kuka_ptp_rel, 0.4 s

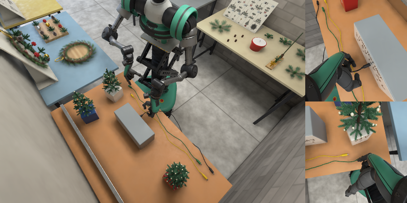R joints 49 18 -63 111 -136 97 -50, 382 87 868, -21 65 -73, 54 -55 -64, 72, tips 15 -12 123, 16 105 124, 6 44 74, -10 40 66, -22 39 60. L joints 17 26 -2 108 21 -94 97, 519 290 841, 30 -54 -79, -24 -84 49, 11, tips 16 -28 107, 18 -65 108, 7 -44 66, -10 -42 58, -22 -41 53. Torso joints 258. Base. Camera 890 621 1776, -42 -31 -85, -62 78 2

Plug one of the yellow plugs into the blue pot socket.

R: PTP_REL {A1 -0.24, A2 5.44, A3 -0.43, A4 5.24, A5 -3.52, A6 0.00, A7 1.46}
R: GRIP(72.0)
L: PTP_REL {A1 -3.21, A2 3.33, A3 -3.51, A4 7.06, A5 1.93, A6 2.41, A7 -8.96}
L: GRIP(13.6)
L: SET_middle({middle_x 0.0, middle_y 1.4, middle_z 4.4})
L: SET_ring({ring_x 0.0, ring_y 0.5, ring_z 3.7})
L: SET_little({little_x 1.4, little_y 2.1, little_z 5.4})
